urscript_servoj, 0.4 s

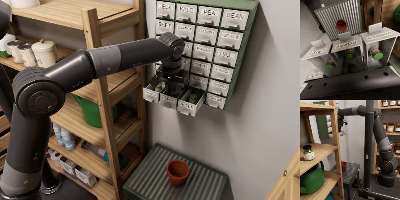R joints -66 18 -1 73 7 76 -26, 291 571 579, -1 25 -97, -100 0 1, 29. Camera 564 -59 1045, -42 69 -59, 86 52 0
servoj([-1.1453, 0.3176, -0.0210, 1.2814, 0.1256, 1.3192, -0.4616])
rq_move(187)

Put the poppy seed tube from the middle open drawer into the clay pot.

servoj([-1.1441, 0.3156, -0.0202, 1.2675, 0.1250, 1.3351, -0.4601])
rq_move(255)
